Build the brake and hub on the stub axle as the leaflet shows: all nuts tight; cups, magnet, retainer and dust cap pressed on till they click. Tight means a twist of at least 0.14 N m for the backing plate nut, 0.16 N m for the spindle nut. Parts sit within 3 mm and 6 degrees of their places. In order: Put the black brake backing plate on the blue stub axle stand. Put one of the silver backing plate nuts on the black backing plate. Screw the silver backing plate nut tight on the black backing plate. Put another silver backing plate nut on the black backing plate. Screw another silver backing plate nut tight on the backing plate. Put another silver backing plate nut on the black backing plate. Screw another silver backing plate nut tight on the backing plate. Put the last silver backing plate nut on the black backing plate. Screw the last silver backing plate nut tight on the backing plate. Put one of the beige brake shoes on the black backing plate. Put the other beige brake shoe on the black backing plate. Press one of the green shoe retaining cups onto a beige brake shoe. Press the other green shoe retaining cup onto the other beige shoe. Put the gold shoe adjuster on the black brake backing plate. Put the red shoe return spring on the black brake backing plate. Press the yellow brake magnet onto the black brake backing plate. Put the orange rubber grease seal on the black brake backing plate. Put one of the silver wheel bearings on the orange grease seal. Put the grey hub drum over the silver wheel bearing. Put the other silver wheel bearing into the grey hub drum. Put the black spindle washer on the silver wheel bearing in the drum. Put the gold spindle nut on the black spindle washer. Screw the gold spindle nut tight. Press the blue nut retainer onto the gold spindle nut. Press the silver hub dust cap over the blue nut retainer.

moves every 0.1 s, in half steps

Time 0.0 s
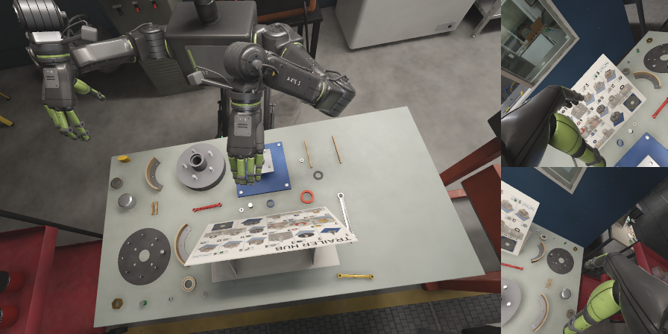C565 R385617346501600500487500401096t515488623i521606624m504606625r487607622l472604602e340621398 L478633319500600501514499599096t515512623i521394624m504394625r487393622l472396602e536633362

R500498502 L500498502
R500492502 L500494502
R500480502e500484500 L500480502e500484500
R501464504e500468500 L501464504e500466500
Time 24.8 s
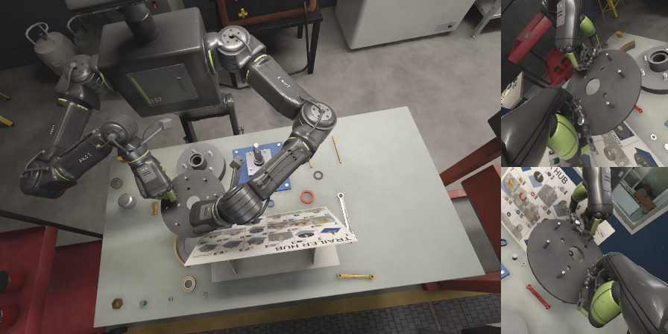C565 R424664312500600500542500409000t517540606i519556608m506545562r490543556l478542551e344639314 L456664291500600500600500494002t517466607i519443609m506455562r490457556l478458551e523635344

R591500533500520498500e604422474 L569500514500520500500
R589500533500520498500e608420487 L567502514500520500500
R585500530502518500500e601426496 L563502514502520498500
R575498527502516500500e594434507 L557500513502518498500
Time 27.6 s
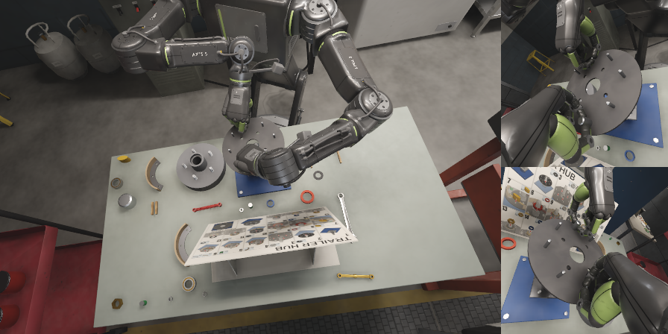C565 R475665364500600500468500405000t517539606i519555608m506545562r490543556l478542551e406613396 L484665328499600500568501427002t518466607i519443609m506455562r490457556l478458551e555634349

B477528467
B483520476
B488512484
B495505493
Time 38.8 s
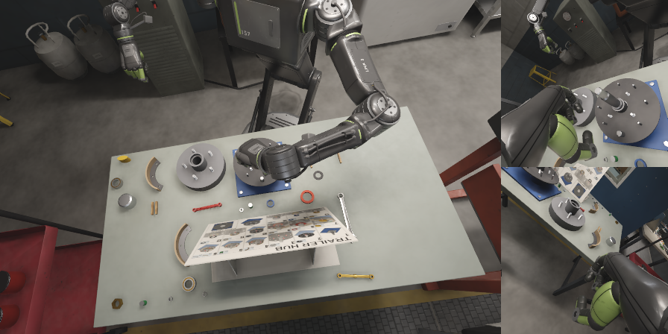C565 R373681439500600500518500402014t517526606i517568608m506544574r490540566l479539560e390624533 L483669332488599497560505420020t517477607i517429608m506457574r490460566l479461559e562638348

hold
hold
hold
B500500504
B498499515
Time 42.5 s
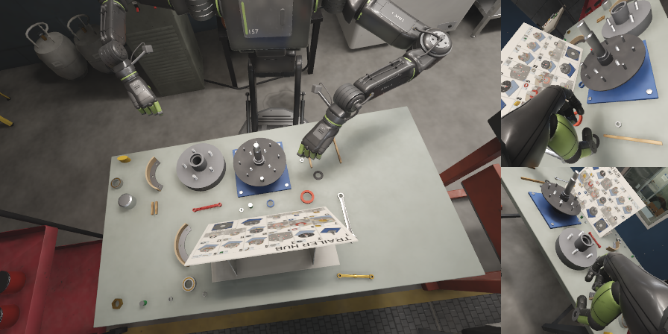C565 R391681397500600500557500418014t517526606i517568608m506544574r490540566l479539560e367624489 L526695353500600497575502567013t518473606i518433608m506457574r490460566l479461559e612646407

L493538509502440504500
L493538509502442504500
L493538511502442504500
L493538511502442504500
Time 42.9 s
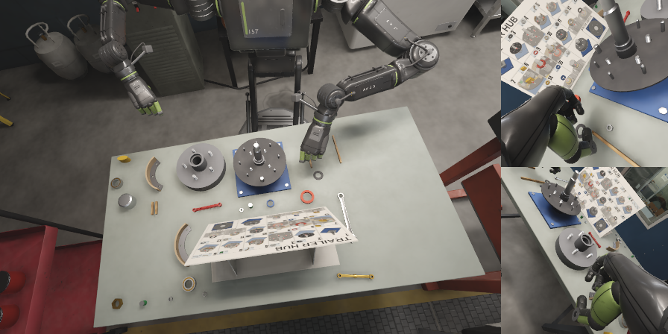C565 R391681397500600500557500418014t517526606i517568608m506544574r490540566l479539560e367624489 L524704356498600500540501592013t518473606i518433608m506457574r490460566l479461559e608655406

L495536508502446504500
L495536508500452502500
L497542508500472500500
L497544506500490500500
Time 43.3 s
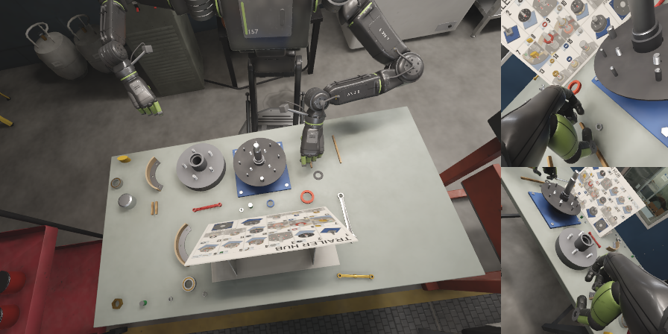C565 R391681397500600500557500418014t517526606i517568608m506544574r490540566l479539560e367624489 L523713357497600500513500599013t518473606i518433608m506457574r490460566l479461559e602664405

L498530504
hold
hold
hold
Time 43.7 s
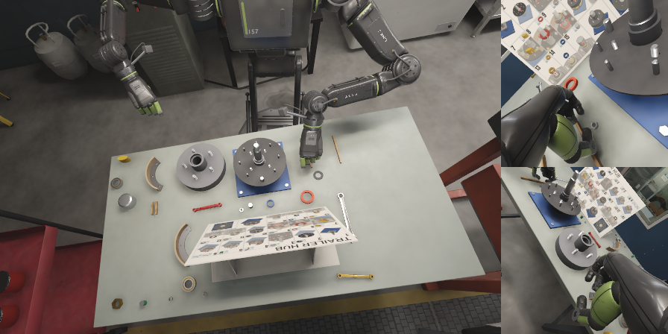C565 R391681397500600500557500418014t517526606i517568608m506544574r490540566l479539560e367624489 L522716357497600500512500599013t518473606i518433608m506457574r490460566l479461559e601666406

L502504502500490500500e494502495
L500512504500478500500
L498516504500474502500
L500516504500472502500
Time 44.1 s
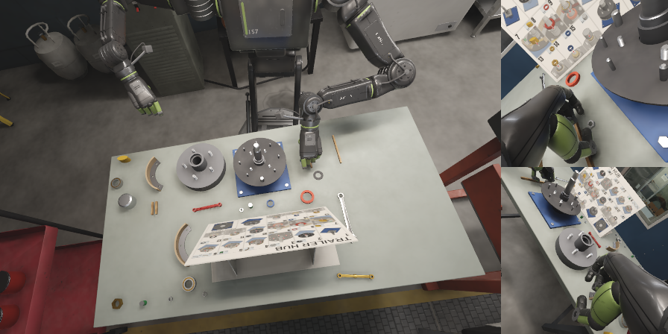C565 R391681397500600500557500418014t517526606i517568608m506544574r490540566l479539560e367625489 L522719358497600500497500600013t518473606i518433608m506457574r490460566l479461559e598668405

L500514504500472500500
L500514504500476500500
L500510502500486500500
L502508502500494500500
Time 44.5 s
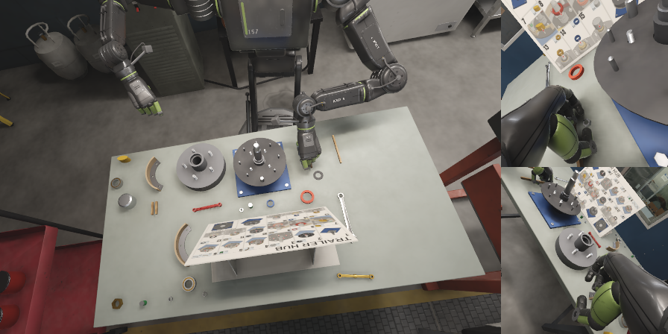C565 R391681397500600500557500418014t517526606i517568608m506544574r490540566l479539560e367625489 L521722358497600500483500599013t518473606i518433608m506457574r490460566l479461559e593673405

L502508502
L502508502
L502508502
L502508502
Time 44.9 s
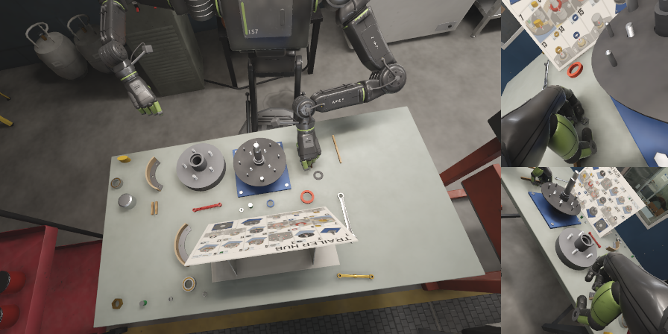C565 R391681397500600500557500418014t517526606i517568608m506544574r490540566l479539560e367625489 L522724358497600500482500598013t518473606i518433608m506457574r490460566l479461559e593674405

hold
hold
L502502498
L502502496500502500500t500495500i500505500
hold
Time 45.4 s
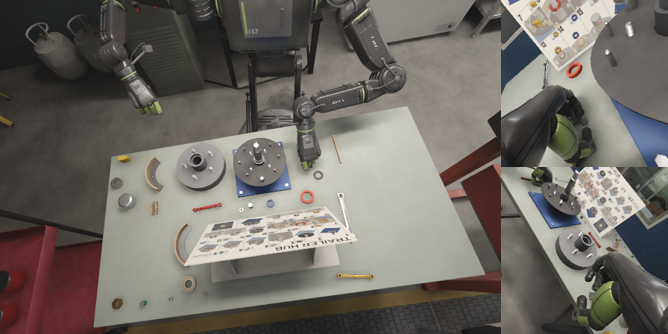C565 R391681397500600500557500418014t517526606i517568608m506544574r490540566l479539560e367624489 L522724357497600500483500599010t517471606i518436607m506457574r490460566l479461559e593674405

Li500504501
Li500504501
Li500504501
Lt500498500i501505500
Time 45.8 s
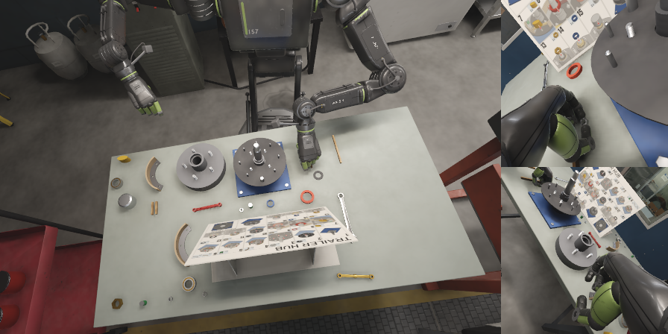C565 R391681397500600500557500418014t517526606i517568608m506544574r490540566l479539560e367625489 L522724357497600499483500599004t518468606i518440608m506457574r490460566l479461559e593674405

Lt500497500i501505500
Lt500496500i501505500
L502500504t500499499i500501499r500500499
L502496504t500497498i500503498m500500498r500500498l500500498
